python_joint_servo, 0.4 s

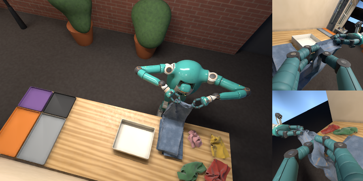R joints 51 86 -24 139 -100 23 -49, 401 -89 1208, 52 83 -20, 77 -56 -31, 0, tips 0 -9 146, 12 1 146, -12 7 147. L joints 86 88 -64 141 -136 17 -9, 402 49 1204, 52 -83 -21, -77 -56 31, 0, tips 0 8 146, 12 -4 146, -12 -8 147. Torso joints 484. Base. Camera 1086 -419 2483, -48 -6 -87, -23 97 5
right.servo_j([0.889, 1.499, -0.426, 2.428, -1.744, 0.409, -0.847])
right.gripper.move(0.000)
right.move_thumb(0.000, -0.009, 0.146)
right.move_index(0.012, 0.001, 0.146)
right.move_middle(-0.012, 0.007, 0.147)
left.servo_j([1.496, 1.540, -1.118, 2.467, -2.374, 0.297, -0.150])
left.gripper.move(0.000)
left.move_thumb(0.000, 0.008, 0.146)
left.move_index(0.012, -0.004, 0.146)
left.move_middle(-0.012, -0.008, 0.147)
torso.move(0.484)
base.move(0.000, 0.000, 0.000)

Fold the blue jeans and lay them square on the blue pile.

right.servo_j([0.893, 1.495, -0.430, 2.423, -1.739, 0.411, -0.853])
right.move_thumb(0.000, 0.020, 0.129)
right.move_index(0.012, -0.017, 0.135)
right.move_middle(-0.012, -0.016, 0.135)
left.servo_j([1.499, 1.536, -1.123, 2.461, -2.370, 0.295, -0.155])
left.move_thumb(0.000, -0.021, 0.128)
left.move_index(0.012, 0.015, 0.135)
left.move_middle(-0.012, 0.015, 0.135)
base.move(0.064, 0.004, 0.002)
